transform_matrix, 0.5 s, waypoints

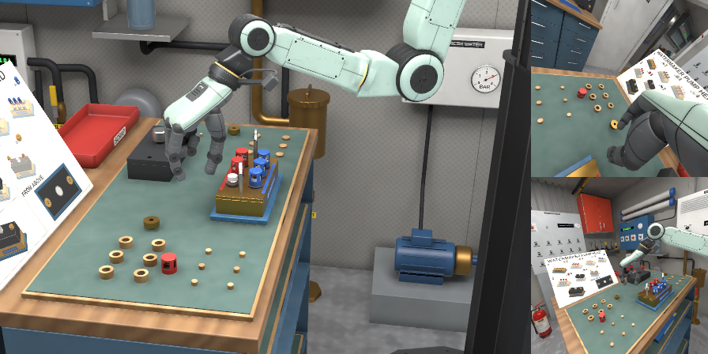R 621 137 119, 1 0 -100, 94 34 1, 22, tips 19 28 148, 20 85 150, 8 53 89, -13 48 80. Base. Camera 672 1443 720, -12 -90 -43, -99 13 1
matrix: -0.336 0.942 0.007 0.621 0.942 0.336 0.004 0.137 0.001 0.008 -1.000 0.119; gripper: 0.022; thumb: 0.019 0.028 0.148; index: 0.020 0.085 0.150; middle: 0.008 0.053 0.089; ring: -0.013 0.048 0.080
base: 0.000 0.000 0.000

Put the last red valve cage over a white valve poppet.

matrix: -0.240 0.971 0.011 0.676 0.971 0.240 0.002 0.290 -0.001 0.012 -1.000 0.074; index: 0.020 0.084 0.150; middle: 0.007 0.053 0.090; ring: -0.013 0.048 0.079
